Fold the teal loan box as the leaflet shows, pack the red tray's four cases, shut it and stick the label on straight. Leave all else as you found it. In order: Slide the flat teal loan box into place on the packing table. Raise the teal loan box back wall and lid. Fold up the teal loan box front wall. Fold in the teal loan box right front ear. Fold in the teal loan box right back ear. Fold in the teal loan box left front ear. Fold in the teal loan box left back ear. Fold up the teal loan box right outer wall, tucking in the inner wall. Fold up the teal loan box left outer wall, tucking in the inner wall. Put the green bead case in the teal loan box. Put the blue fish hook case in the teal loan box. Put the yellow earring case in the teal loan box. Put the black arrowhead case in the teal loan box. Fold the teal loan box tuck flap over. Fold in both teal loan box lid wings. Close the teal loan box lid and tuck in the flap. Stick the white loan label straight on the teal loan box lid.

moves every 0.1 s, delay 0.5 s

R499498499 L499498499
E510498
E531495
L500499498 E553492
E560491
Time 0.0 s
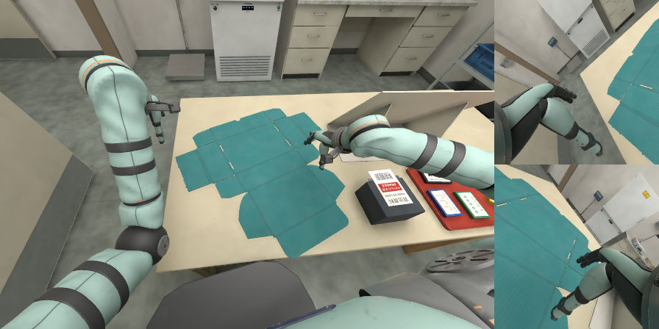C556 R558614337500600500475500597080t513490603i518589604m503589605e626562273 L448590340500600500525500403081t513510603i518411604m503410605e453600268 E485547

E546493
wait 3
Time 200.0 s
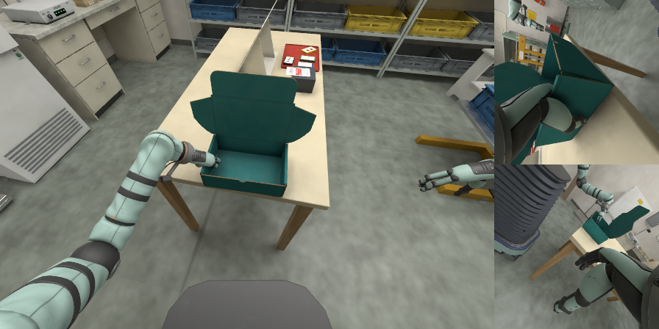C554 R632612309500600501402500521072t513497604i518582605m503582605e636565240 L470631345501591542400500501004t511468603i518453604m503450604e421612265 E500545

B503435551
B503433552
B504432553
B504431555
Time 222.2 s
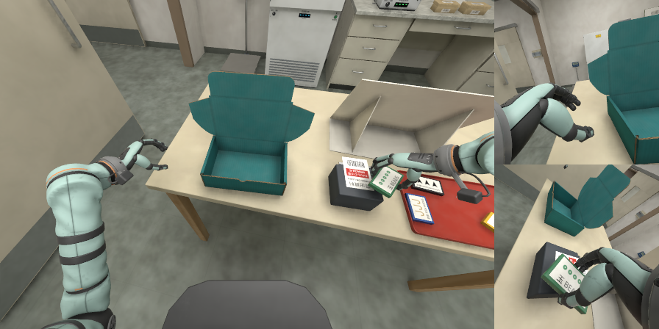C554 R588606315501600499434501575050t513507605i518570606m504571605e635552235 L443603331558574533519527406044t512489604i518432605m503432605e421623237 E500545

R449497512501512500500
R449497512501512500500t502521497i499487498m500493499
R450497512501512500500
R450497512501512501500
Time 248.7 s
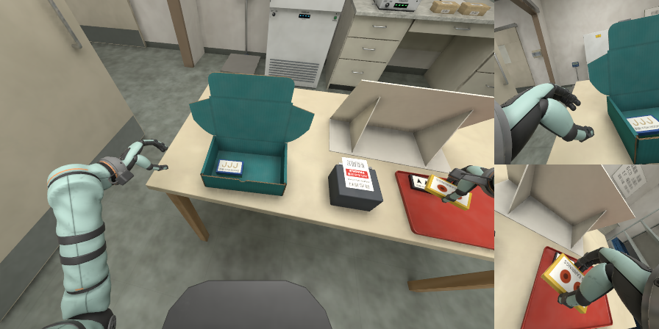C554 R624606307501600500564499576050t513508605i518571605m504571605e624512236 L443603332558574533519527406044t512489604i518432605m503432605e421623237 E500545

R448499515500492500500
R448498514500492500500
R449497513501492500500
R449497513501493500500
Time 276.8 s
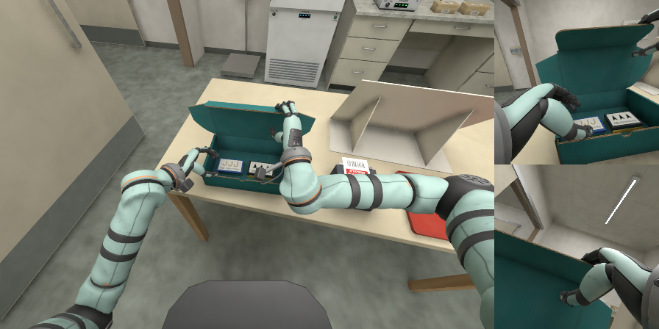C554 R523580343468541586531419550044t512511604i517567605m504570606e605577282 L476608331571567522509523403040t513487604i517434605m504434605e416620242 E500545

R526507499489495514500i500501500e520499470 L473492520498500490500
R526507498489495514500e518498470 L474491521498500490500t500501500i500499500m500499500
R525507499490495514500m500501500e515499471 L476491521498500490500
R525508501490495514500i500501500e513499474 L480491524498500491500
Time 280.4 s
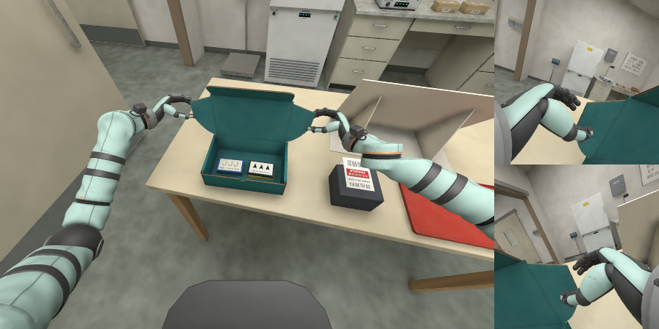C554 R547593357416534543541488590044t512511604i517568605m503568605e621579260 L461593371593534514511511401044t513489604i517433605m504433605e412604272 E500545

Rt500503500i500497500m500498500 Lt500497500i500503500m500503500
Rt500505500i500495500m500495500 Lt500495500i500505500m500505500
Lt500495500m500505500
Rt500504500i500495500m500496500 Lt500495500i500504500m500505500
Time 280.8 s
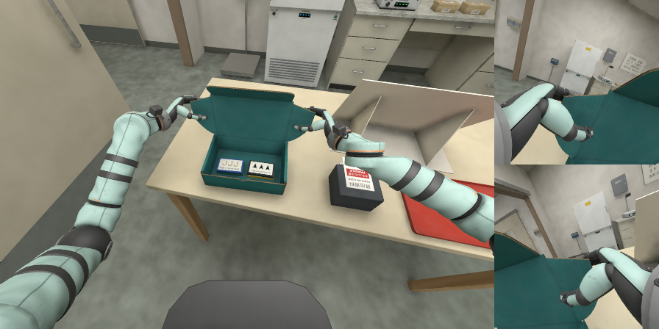C554 R541593358416534543541488590044t512511604i517568605m503568605e617582264 L468593370593534514511511401044t513489604i517433605m504433605e415606272 E500545

Rt500504500i500496500m500496500 Lt500496500i500504500m500505500
Ri500496500m500496500 Lt500496500i500504500m500505500
Rt500504500i500496500m500496500 Lt500496500i500504500m500505500
Rt500504500i500496500m500496500 Lt500496500i500504500m500505500
Rt500504500i500496500m500496500 Lt500496500i500504500m500505500
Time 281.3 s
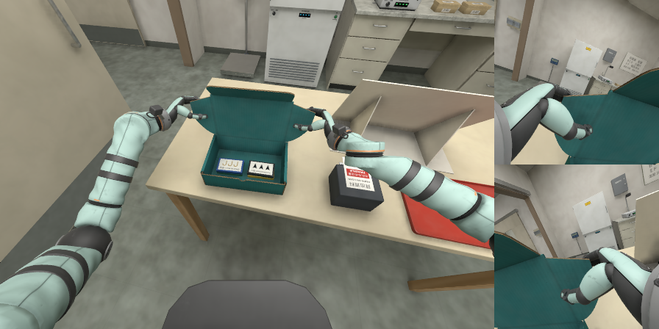C554 R541593358416534543541488590034t513516604i517563605m503563605e617582264 L468593370593534514511511401034t513484604i517438605m504438605e415606272 E500545

Rt500504500i500496500m500496500 Lt500496500i500504500m500505500
Rt500504500i500496500m500496500 Lt500496500i500504500m500505500
Rt500504500i500496500m500496500 Lt500496500i500504500m500505500
Rt500504500i500496500m500496500 Lt500496500i500504500m500505500
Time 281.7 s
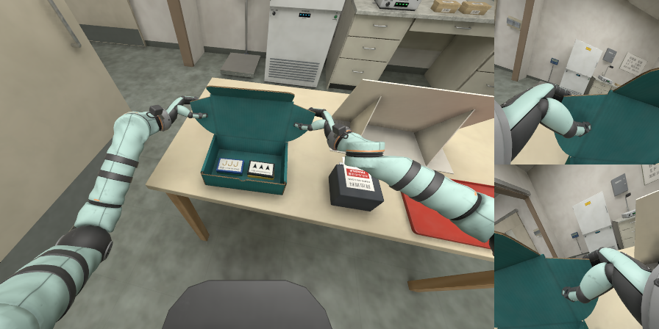C554 R541593358416534543541488590025t513520604i517557605m503558605e617582264 L468593370593534514511511401023t513479604i517443605m504444605e415606272 E500545

Rt500504500i500496500m500496500 Lt500495500i500504500m500505500
Rt500504500i500495500m500496500 Lt500495500i500504500m500505500
Rt500504500i500495500m500496500 Lt500495500i500505500m500505500
Rt500504500i500495500m500495500 Lt499500500i500505500
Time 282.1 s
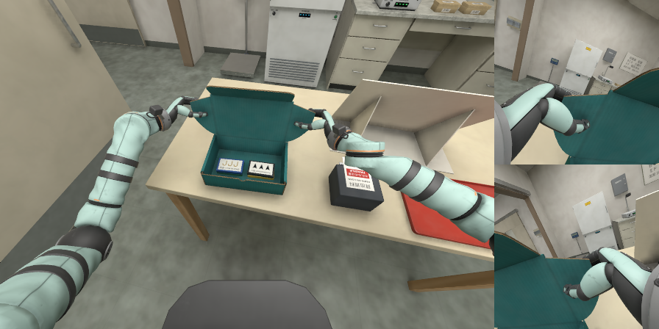C554 R541593358416534543541488590015t513525604i517553605m503553605e617582264 L468593370593534514511511401013t513475605i517448605m504451605e415606272 E500545

Rt500504500i500495500m500495500 Li500505500m500501499
Rt499500500m500495500 Lt500494498i500502499m500503498
Rt500506498i500497498m500500499 Lt502483494i500507496m500506497
Rt501516493i500491495m500498497 Lt503475489i499513493m500509496
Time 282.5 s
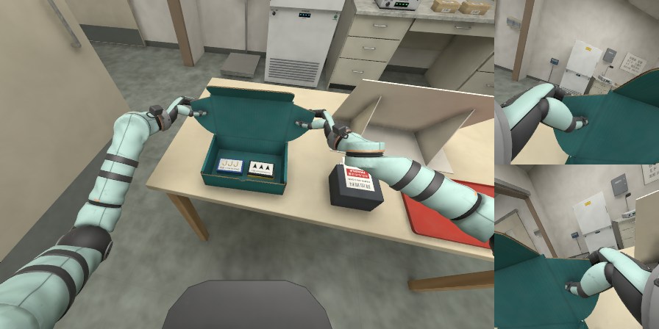C554 R541593358416534543541488590005t513529604i517547605m503548605e617582264 L468593370593534514511511401003t513470605i517453605m504456606e415606272 E500545

Rt503525488i499486492m501495496 Lt503474488i499514493m501510495
Rt503525488i498485492m501493496 Li498514493m501510494
Rt503523489i498484492 Le487491502
L500497499501500500500e470480503
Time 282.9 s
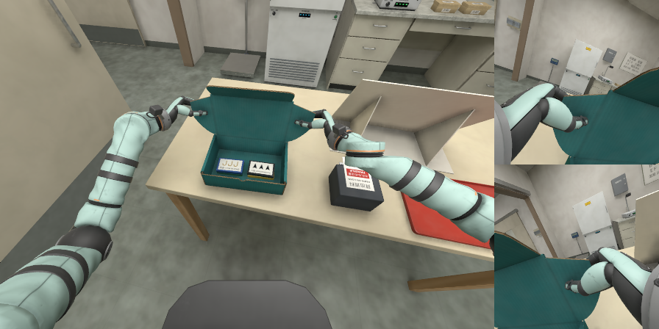C554 R541593358416534543541488590001t513530605i517543605m503544605e617582264 L468593370593534514511511401000t513469604i518457605m504457605e415606272 E500545

Le465473505
L499498498e467469507
Le471466508
Le476465509
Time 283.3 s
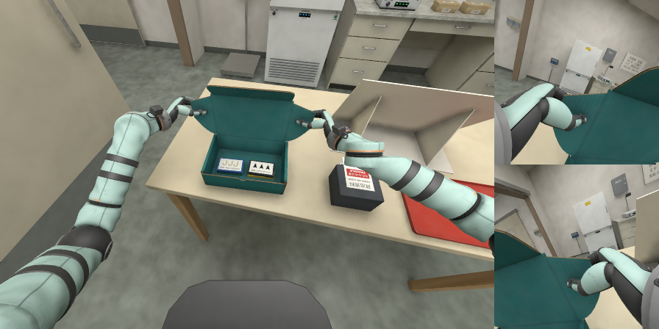C554 R541593358416534543541488590000t513534603i519543605m504544604e617582264 L469593370593534514511511401000t513467604i519457604m504457606e412604272 E500545

R500499498500501499500 L499498499e482467509
R499499497502505499500e496507500 L499499497501495501500e488480503
R498499496503510498500 L501499494503490501500
R498498494504513497500 L502498492505489501500
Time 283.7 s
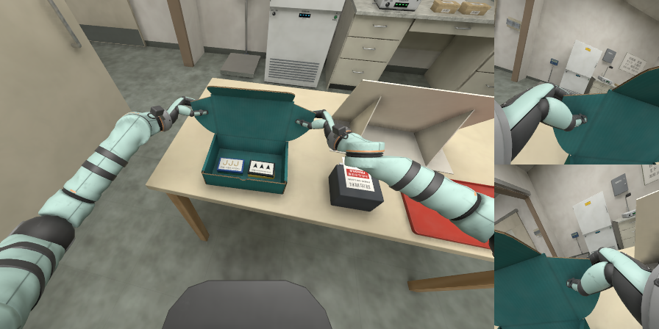C554 R541593358416534543541488590000t513534603i517544605m504544604e618582264 L469593370593534515511512401000t513467604i519457604m503457606e398591275 E500545

R498499494505513497500 L501498494506487501500
R497499495504514498500 L502498495504485501500e535548481
R496498495502516499500e470537495 L502498494502483501500e540542482
R495499494500517500500e464538494 L502499493501483500500e544538483
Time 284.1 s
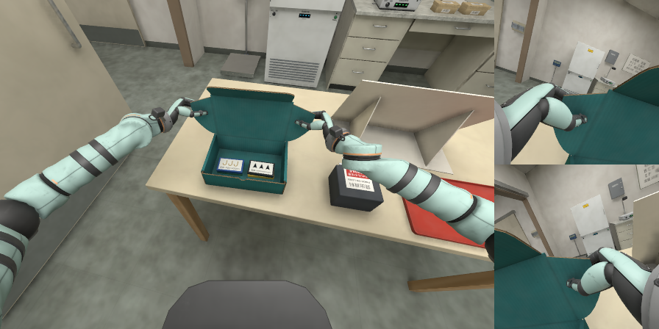C554 R540594358421535550548485586000t513534603i517544605m504544604e616585263 L469593369591535522518514403000t513467604i519457604m503457606e393586275 E500545

R495499494500516500500 L502499493500483500500
R494499494501516500500 L503499493500483500500t504476488i497515492m501511493
R493499494501517500500 L504499493500482500500e548521487
R492499495500518500500e450526497 L505499493500482500500e542515489
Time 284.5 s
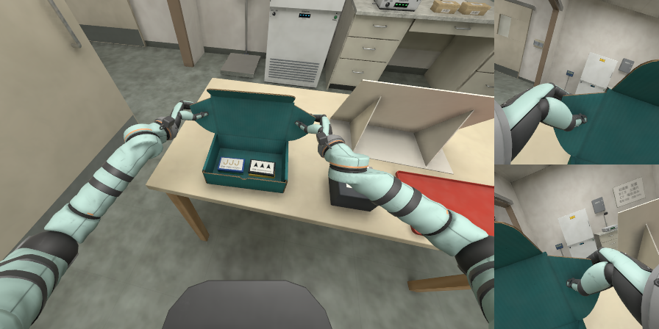C554 R540593356434534567565480573000t513534603i517544605m504544604e607598260 L469593367584534543538520410000t513467604i519457604m503457606e406605266 E500545

R491499495500518500500e447523496 L505500493500482500500e538510491
R489500493500518499500 L507500491500482500500e537507491
R486500491500518499500 L511500488500482500500e537505491
R483500491500515500500t502520490i499482490m500492496 L513501487500485500500e529503493
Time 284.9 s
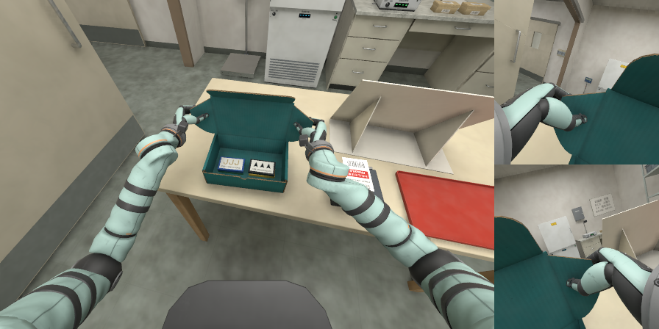C554 R539594354453534581581480555000t513534603i517544605m504544604e592610259 L469593365570534562559519422000t513466604i518457604m504457606e425617260 E500545

R482501492500510500500 L513501488500489500500t503479489m500512493e517502495
R485503492500506500500t502518491i499479489 L511503488500493500500e509501496
R488505490500504500500 L508505488500495500500e505502494
R490513484500502500500i499480491m500493497 L505512483e494504489
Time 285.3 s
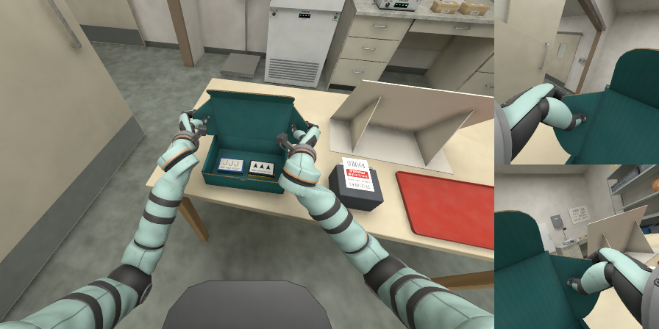C554 R536594352477534591593480531000t514536603i517546606m504545604e571618258 L471594362551534579578520441000t513465603i517455605m504456605e440621255 E500545

R491522478 L503521477499500500500e480506484
R492527479 L502527477t500478489i499516492e475505484
R494527485t497518491 L502528483e480503485
R496520493 L502520492
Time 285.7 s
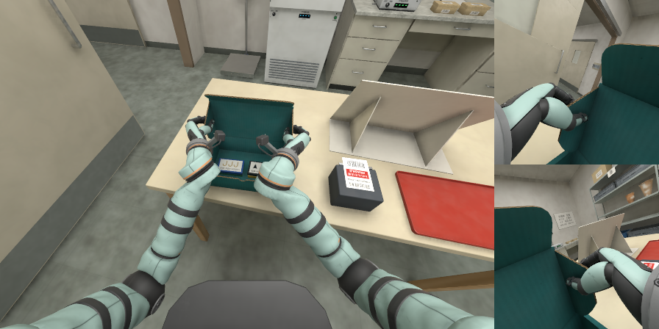C554 R532595348489534593596480519000t515535603i517547605m504544604e561620256 L474595358540533586585520452000t515466604i517455605m505457605e444622252 E500545

R497510499 L503510498t498479490
hold
hold
R497500500 Lt498480491i497516493m499511494
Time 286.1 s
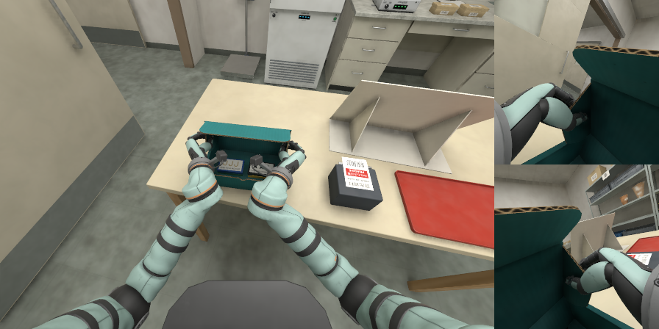C553 R530605340490533594596479517000t517536603i518548606m503544605e562623249 L473604349539532586586521454000t516466603i519454605m506456606e435624246 E500545

Rt496517491i498478489 Lt499491497i498507498m499505498
Lt500501500i500499500m501499500
Lm503497501
Lt500502500i501499499m501497500
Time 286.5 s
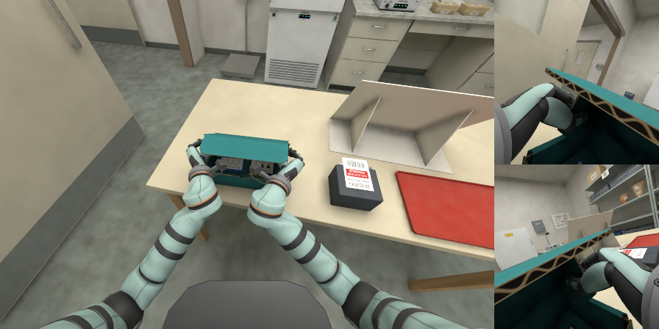C554 R530607339490533594596479517000t517536603i518548606m503544605e562623246 L473607348539533586586520453000t516466604i519454605m506457605e434624244 E500545

Rt496519491i498477488 Lt500503500i500500499m501498500
Lt500504500i500499499m501496500
Lt498510500i499494499m501488499
Lt497512501i499490499m500485499
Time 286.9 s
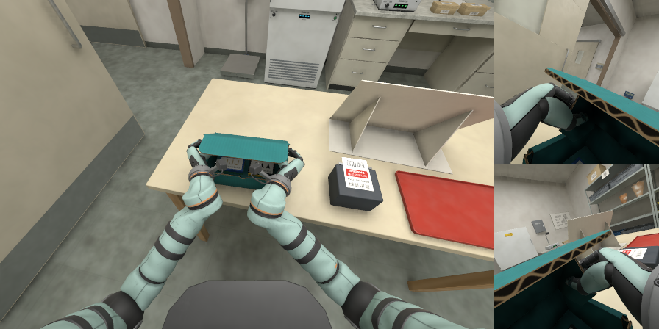C554 R530607339490533594596480517000t516535603i518547606m503543604e562623246 L473607348540533586586520453002t517467604i519450606m505456606e434624244 E500545

Li499490499m498484498
Li498494499m497488498
Rt496520490i498479489m501495497 Li499499500m498499500
Lt499503500
